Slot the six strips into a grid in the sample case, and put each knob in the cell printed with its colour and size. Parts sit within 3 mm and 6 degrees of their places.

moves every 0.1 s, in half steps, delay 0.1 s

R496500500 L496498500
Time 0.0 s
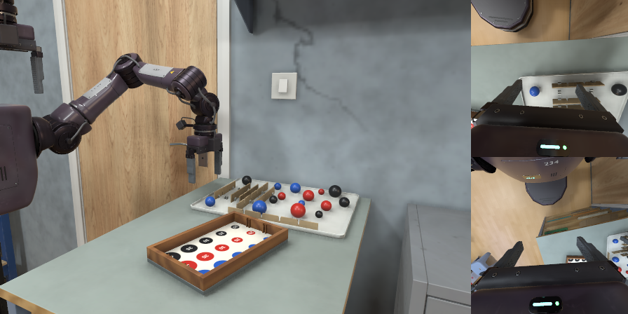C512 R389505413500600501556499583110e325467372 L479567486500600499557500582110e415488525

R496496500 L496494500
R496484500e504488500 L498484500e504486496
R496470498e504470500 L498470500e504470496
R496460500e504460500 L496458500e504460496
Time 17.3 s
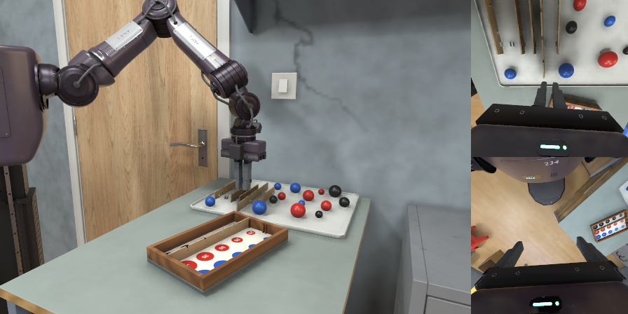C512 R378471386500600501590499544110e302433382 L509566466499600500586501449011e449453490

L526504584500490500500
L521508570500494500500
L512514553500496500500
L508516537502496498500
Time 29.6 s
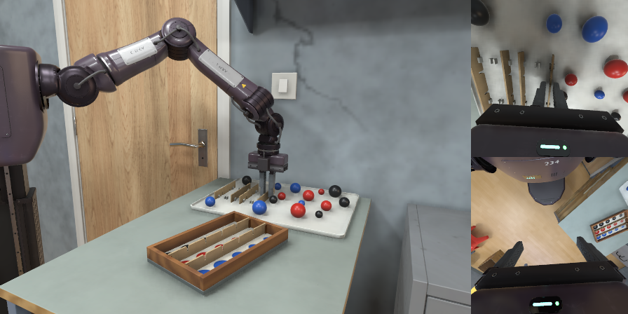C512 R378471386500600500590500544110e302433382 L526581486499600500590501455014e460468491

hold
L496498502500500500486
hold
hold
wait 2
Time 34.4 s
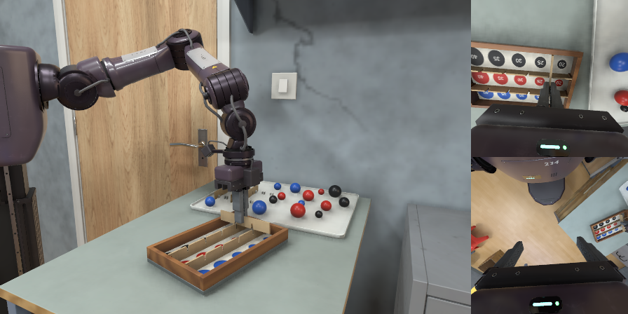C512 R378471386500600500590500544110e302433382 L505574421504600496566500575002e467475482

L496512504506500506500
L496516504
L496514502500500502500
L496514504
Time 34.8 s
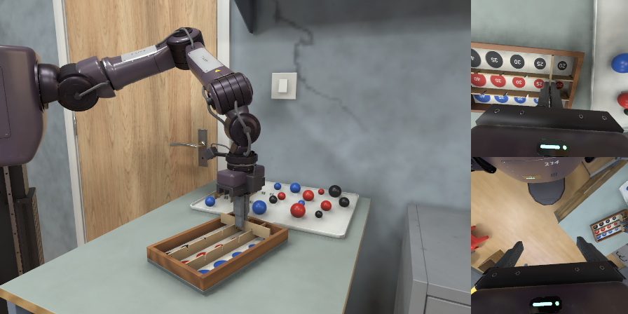C512 R378471386500600500590500544110e302433382 L505577421500600499566501575002e468476478

L496512502
L496510502
hold
hold
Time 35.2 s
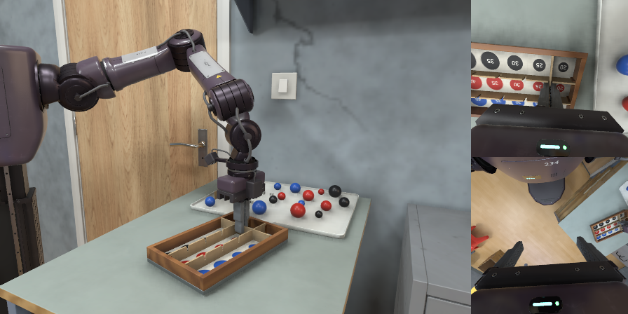C512 R378471386500600500590500544110e302433382 L505580421500600499566501575002e469477478

hold
L496500504500500500514
L496500504500500500510
hold
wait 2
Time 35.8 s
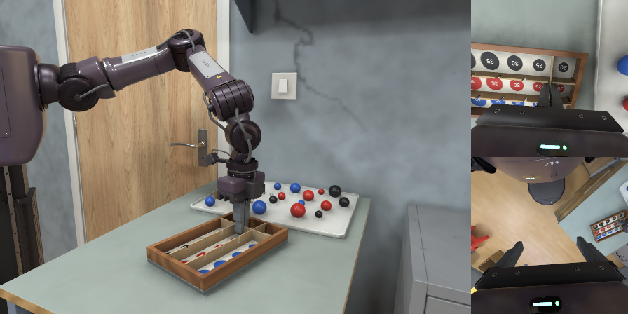C512 R378471386500600500590500544110e302433382 L505580421500600499566501575015e469477478

L498496500
hold
hold
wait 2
L498484502
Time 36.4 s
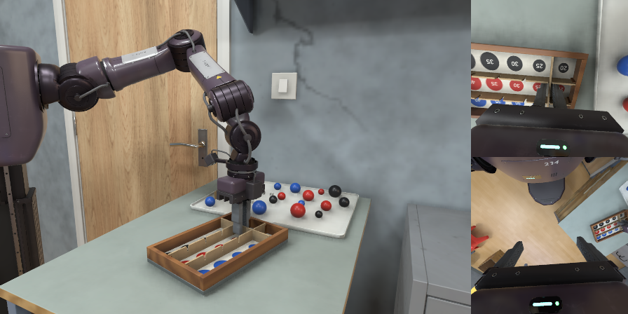C512 R378471386500600500590500544110e302433382 L505580421500600499566501575012e469477478

L498470504500502500500
L497456508500508500500
L497448520500516500505
L499452548500530500500e480474531
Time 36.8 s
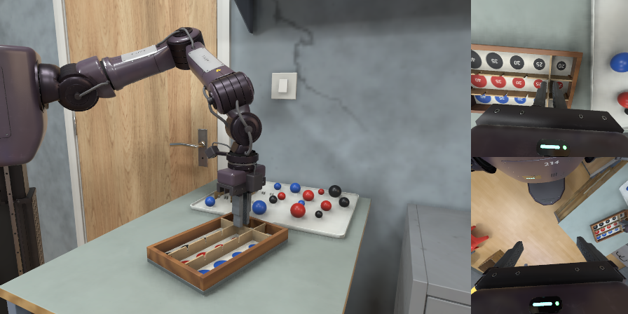C512 R378471386500600501590500544110e302433382 L505573422500600499570501572012e467474481

L501464576500542500500e471470544
L506478593500546498500e467470546
L505492599502548500505e467468536
L505496601502548500497e466464528
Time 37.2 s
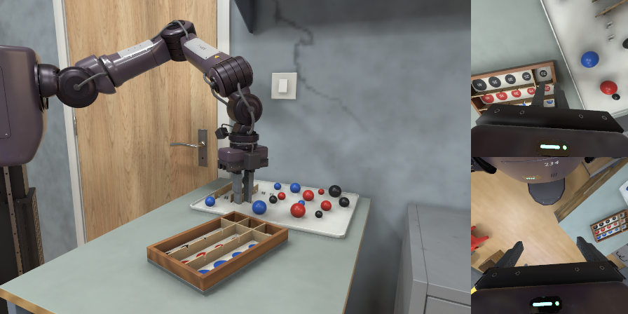C512 R378471387500600500590500544110e302433382 L507566439500600499589501546017e459466491

L505496599500550500500
L505496599500550500500
L507498599500548498507
L507498599500548498500
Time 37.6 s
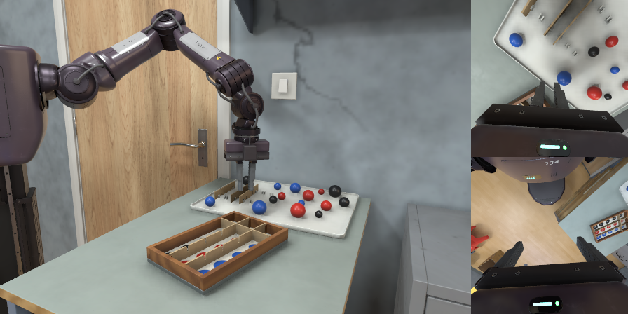C512 R378471386500600501590500544110e302433382 L509566461499600499600501510014e451459497

L505498599502548500500
L506500591500546500500
L505504579500540500500
L502510560500532498500
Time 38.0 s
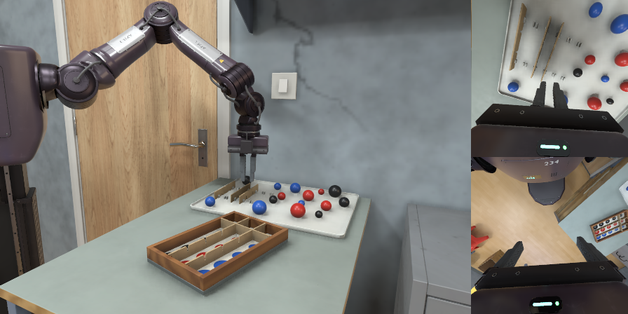C512 R378471386500600500590500544110e302433382 L511567481499600499597501474014e447455498

L501516546500524498500
L500518532500518500500
L501518520500514500500
L497516510
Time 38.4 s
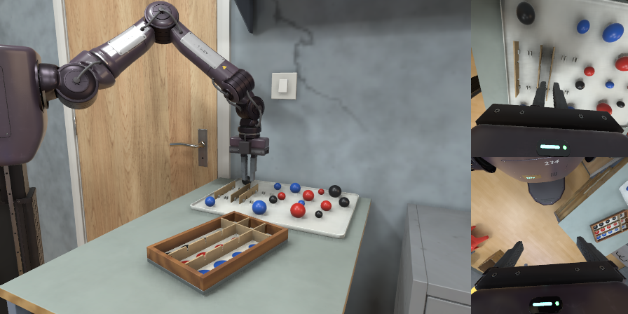C512 R378471386500600500590500544110e302433382 L512571491499600499590501457014e448456498

L498510502500502498500
hold
L496498502
L496498502
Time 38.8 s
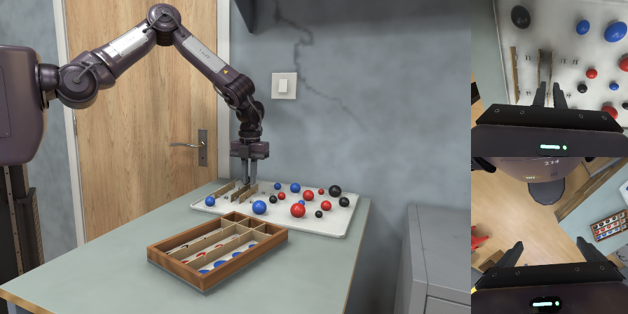C512 R378471386500600500590500544110e302433382 L512573491499600499589500455014e449457498

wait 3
L498498500
hold
L498498500
hold
hold
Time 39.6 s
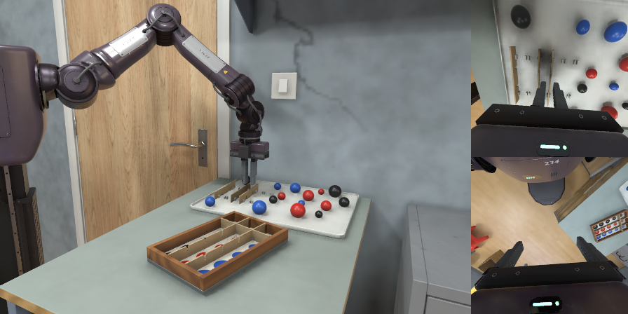C512 R378471386500600500590500544110e302433382 L512573491500600499589500455014e449457498

L498508500
L498518498
L498524498
L498524500
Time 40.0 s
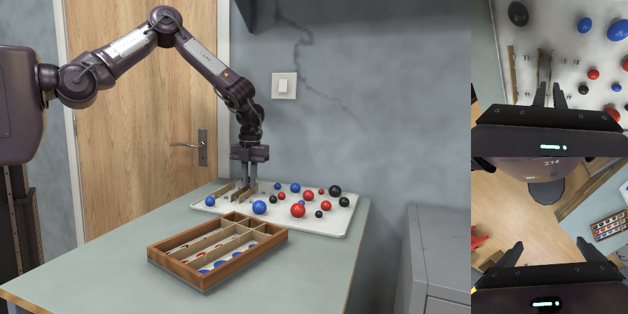C512 R378471386500600500590500544110e302433382 L513577490499600499589500455014e450459498

L498520502
L498516500500500500500
L498510500
hold
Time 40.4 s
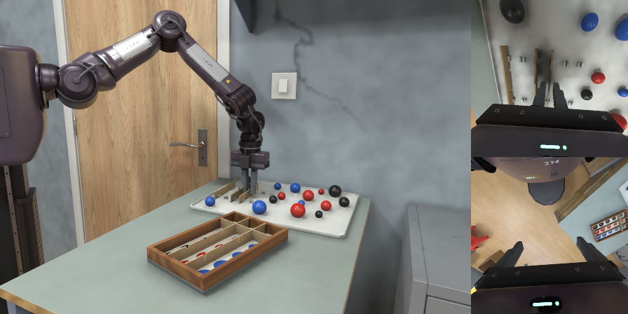C512 R378471386500600500590500544110e302433382 L513581490499600499589500455014e452462498

L496500502
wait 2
L498498500
L498498500500500500486
hold
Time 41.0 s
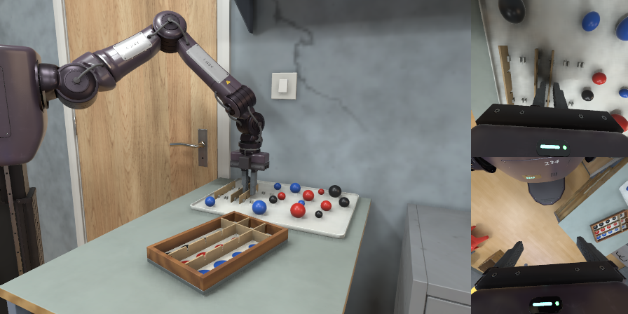C512 R378471386500600500590500544110e302433382 L513581490499600499589500455014e452462498

hold
hold
hold
hold
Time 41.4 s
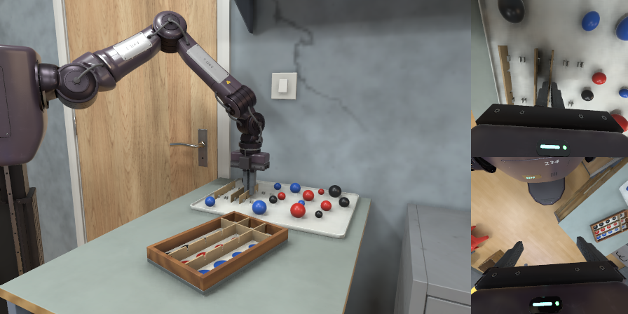C512 R378471386500600500590500544110e302433382 L513581490499600499589500455002e452462498

hold
hold
L498488502
L496476502
L496462500
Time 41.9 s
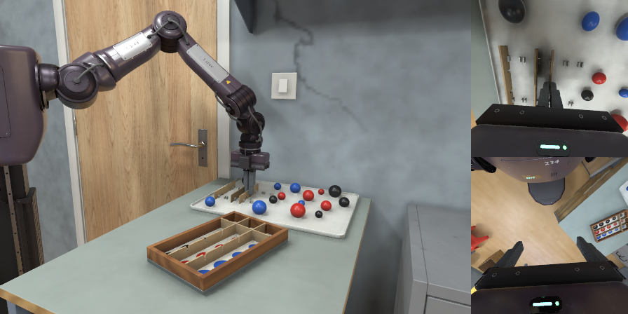C512 R378471386500600500590500544110e302433382 L513579491499600499589500455002e451461498

L496450496500498500500
L494446476500490500500e485474487
L489448449500478500500
L485464425500466500500
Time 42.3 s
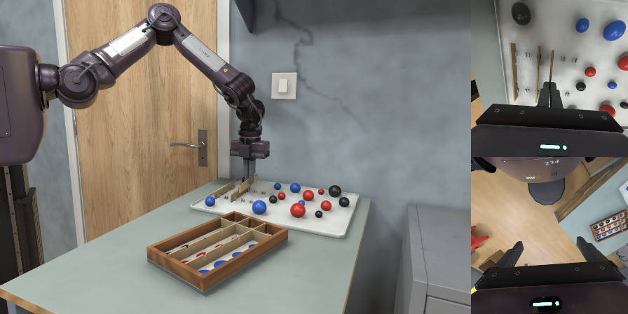C512 R378471387500600500590500544110e302433382 L512569487500600499592500461002e447455497

L482480409500456500500
L481492402500454502500
L483498401500454500500
L481500398500454500500
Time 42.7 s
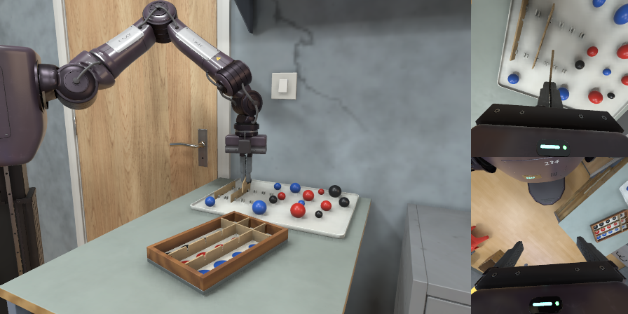C512 R378471386500600500590500544110e302433382 L508565466499600500600500493002e450457496

L481496400500454500500
L479496400498454500500
L479498398498452500500e542536469
L481500400500452500500e545536457
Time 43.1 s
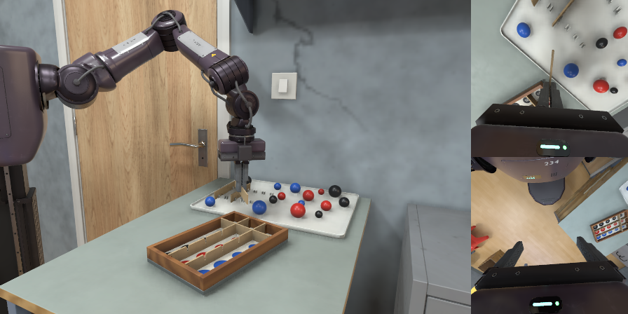C512 R378471386500600500590500544110e302433382 L504565443500600499596500528002e458464492

L483502403500454500500e543538453
L484502409496458500500e533530452
L484502417496462498500
L487504431496468496500
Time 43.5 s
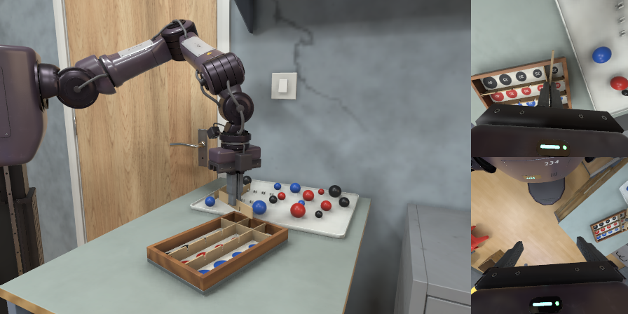C512 R378471386500600500590500544110e302433382 L501566422500600499581500559002e465470481

L490506447494476496500
L492510463494482498500
L496514476496486498500
L497514488496492496500
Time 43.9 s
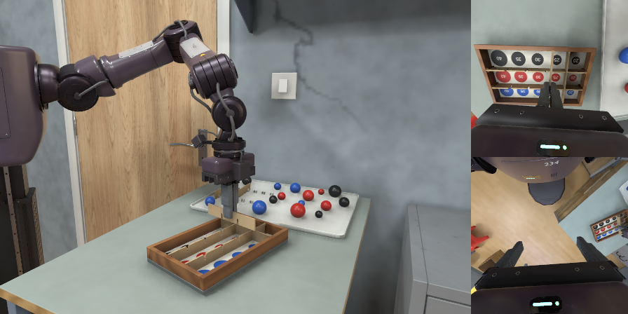C512 R378471386500600500590500544110e302433382 L499569411503600497569500573002e467472476

L496508496
L498502502498498498500
hold
L496498502
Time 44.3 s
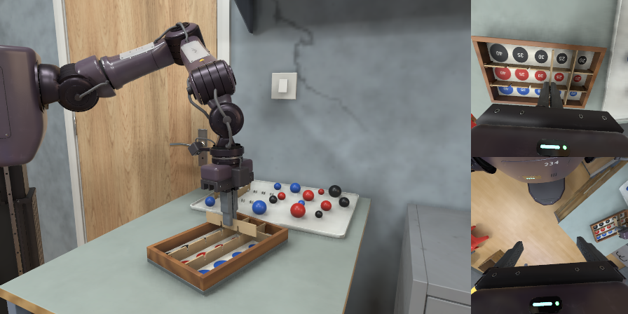C512 R378471386500600500590500544110e302433382 L499571410505600495566500575002e467473476

hold
hold
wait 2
L498498504
hold
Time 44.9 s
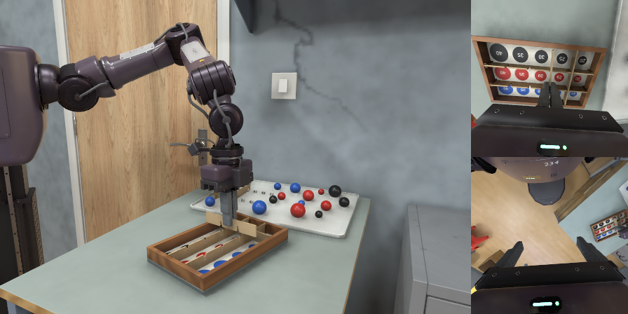C512 R378471386500600500590500544110e302433382 L499571410505600495566500575002e467473476

hold
hold
L496502502
L496506502
L498508502
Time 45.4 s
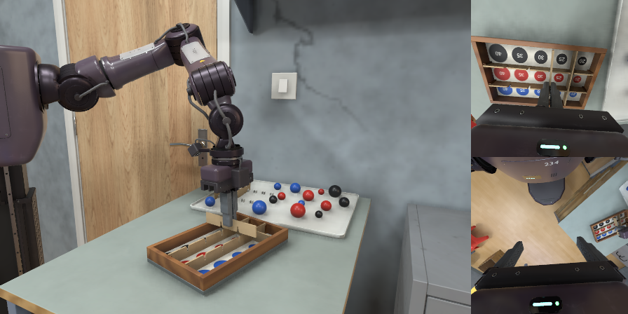C512 R378471386500600500590500544110e302433382 L499572410505600495566500575002e468473476

L498508500
L496506502
L494504506502500502500
L496504506504500504500
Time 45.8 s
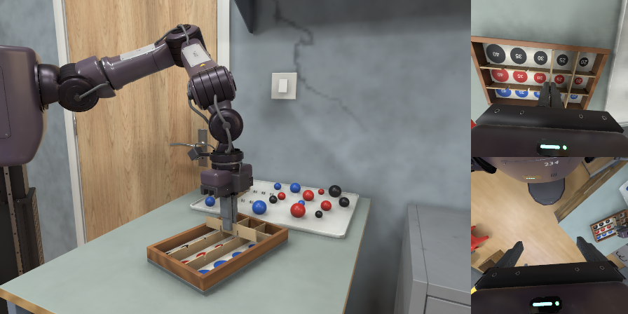C512 R378471386500600500590500544110e302433382 L499574410504600496566501575002e468474476

L496508504508500507500
L496512502506500506500
L496516502
L498516502
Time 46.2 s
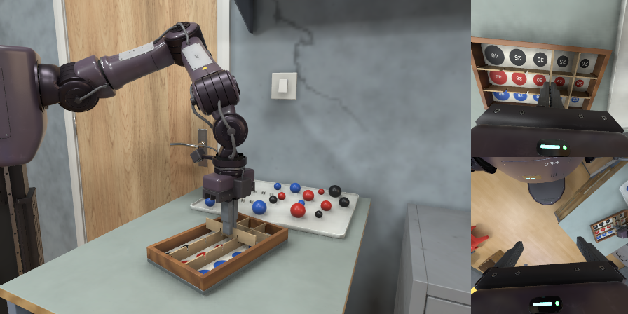C512 R378471386500600501590500544110e302433382 L499577410500600499566500575002e469474471

L498514502500500500500
L498510502
L498506502
L496502500
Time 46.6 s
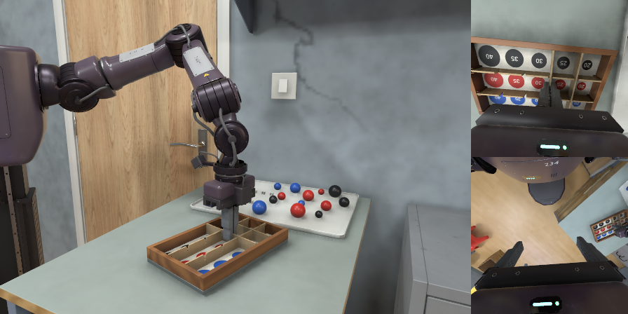C512 R378471386500600500590500544110e302433382 L499579410500600499566500575002e469475470

L496500502
hold
L498500502
L498500502500500500515
L498500502500500500510
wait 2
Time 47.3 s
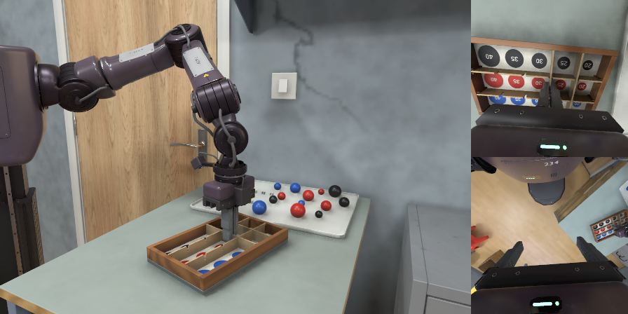C512 R378471386500600500590500544110e302433382 L499579410500600499566501575002e469475470

hold
hold
hold
hold
hold
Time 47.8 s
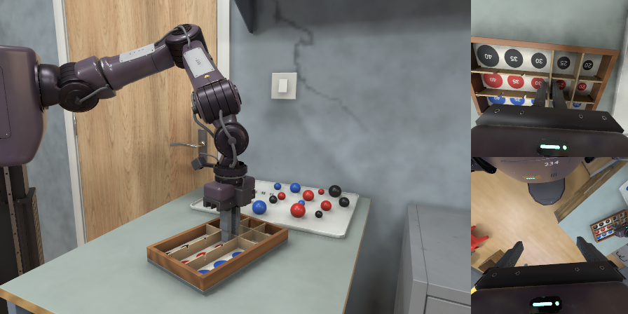C512 R378471386500600500590500544110e302433382 L499580410500600499566501575012e469475470

L496484502
L496470502500502500500
L497456510500508500500
L498448522500514500505
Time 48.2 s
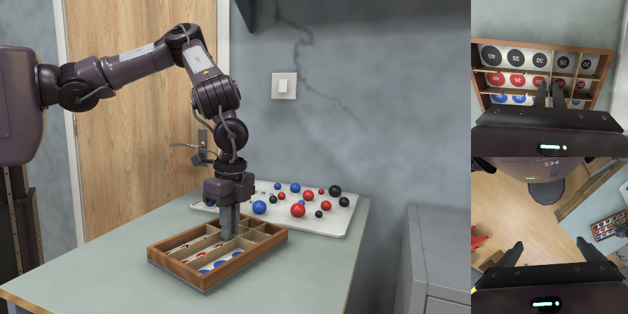C512 R378471386500600501590500544110e302433382 L499574411500600499569501573012e468473472

L501452550500526500500
L505466579502536500500e482490559
L504480592502540500500e476488562
L503492598500542500497e468482560
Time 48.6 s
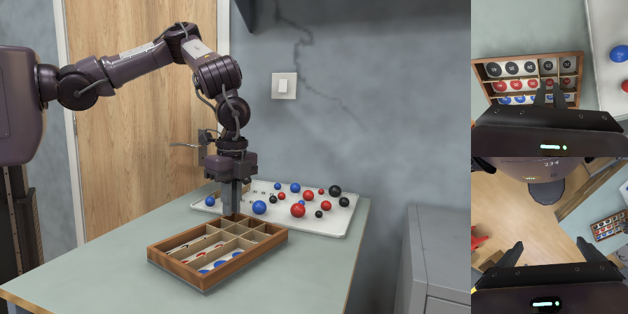C512 R378471387500600500590499544110e302433382 L500567426500600499585501553017e464471486

L503496602500542500500e462472552
L503496604502542500500e459462539
L505496601502542498500e458460529
R496500500 L505496601500542498500e460464521
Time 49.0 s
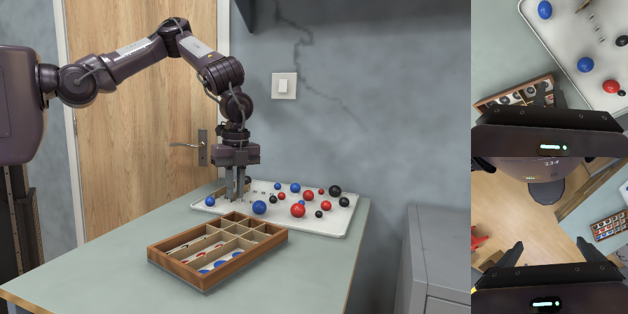C512 R378471386500600500590500544110e302433382 L502566446499600499596501527014e454463496

L505496601500542500500
L505496601500542500500
L505498601500542500500
L505500599502542500500
